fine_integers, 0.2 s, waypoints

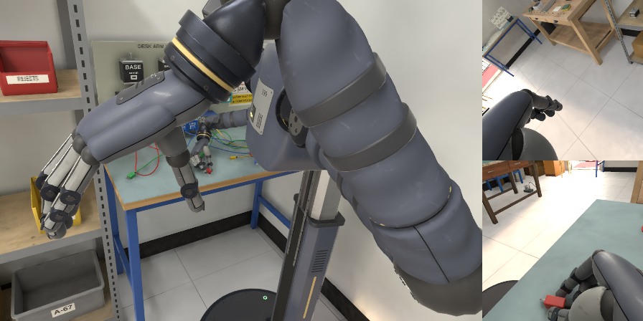R 181 -417 14, -37 56 -74, 84 54 -1, 3, tips 16 34 125, 15 61 126, 6 44 75, -10 40 67, -22 39 60. L 389 471 481, 0 0 -100, -100 0 0, 96, tips 15 12 123, 21 -106 124, 4 -106 125, -13 -107 122, -28 -104 102. Base. Camera 360 731 666, -24 -86 -46, -97 22 9
18102,-41708,1429,-11807,-21560,-4407,302,1575,3410,12527,1547,6061,12646,646,4362,7451,-991,4004,6653,-2158,3868,6000,38862,47061,48138,22205,-22215,10,9600,1501,1198,12309,2111,-10565,12424,395,-10618,12530,-1256,-10691,12154,-2815,-10438,10222,0,0,0

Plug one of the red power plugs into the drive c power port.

17971,-41733,1238,-11820,-21580,-4489,0,1571,4806,12023,1770,4613,12110,645,4362,7151,-991,4004,6353,-2058,3868,5700,38901,46995,48066,22211,-22214,8,9600,1501,1197,12309,2112,-10565,12424,395,-10618,12530,-1257,-10691,12154,-2815,-10438,10222,-13,-6,-9
